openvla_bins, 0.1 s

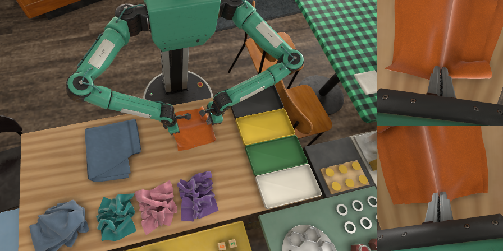R -64 19 1352, 19 35 92, 24 89 -39, 3. L 108 -20 1378, -25 45 86, -25 -89 39, 2. Base. Camera 1293, 3 -41 -91

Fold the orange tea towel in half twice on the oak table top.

129 127 131 128 128 128 8 129 128 130 128 128 128 7 128 128 128
